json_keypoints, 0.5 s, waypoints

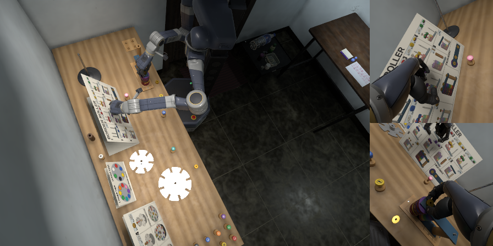R 347 141 135, 0 0 -100, 75 66 0, 14, tips 14 33 124, 24 62 125, 6 64 125, -10 40 59, -21 40 54. L 481 422 174, -1 -2 -100, -91 42 0, 28, tips 16 -17 107, 16 -77 108, 7 -43 74, -10 -40 66, -21 -39 59. Base. Camera 304 948 1393, -14 -34 -93, -99 6 13
{"right": {"points": [347.1, 140.8, 254.8, 334.3, 129.7, 134.8, 360.1, 152.6, 134.8], "thumb": [13.9, 33.2, 123.9], "index": [24.5, 61.7, 125.5], "middle": [5.7, 63.7, 125.0], "ring": [-9.7, 40.3, 59.1], "little": [-21.2, 39.8, 53.6]}, "left": {"points": [481.9, 424.5, 294.1, 458.6, 432.1, 174.2, 502.5, 411.5, 174.1], "thumb": [15.9, -16.7, 107.0], "index": [15.9, -77.1, 107.8], "middle": [6.5, -43.3, 73.7], "ring": [-9.8, -39.9, 65.8], "little": [-21.0, -39.3, 59.5]}, "base": [0.0, 0.0, 0.000]}

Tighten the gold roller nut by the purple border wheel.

{"right": {"points": [347.7, 141.4, 255.3, 339.0, 136.0, 135.3, 356.8, 146.3, 135.3], "thumb": [18.7, 58.4, 113.8], "index": [21.5, 47.8, 120.4], "middle": [5.8, 50.9, 120.0], "ring": [-10.6, 42.3, 56.2], "little": [-21.2, 40.8, 51.6]}, "left": {"points": [482.0, 424.3, 294.0, 458.7, 431.9, 174.1, 502.5, 411.3, 174.0], "thumb": [15.9, -16.8, 107.0], "index": [15.9, -77.1, 107.0], "middle": [6.5, -43.3, 73.8], "ring": [-9.8, -39.9, 65.7], "little": [-20.9, -38.5, 59.9]}}
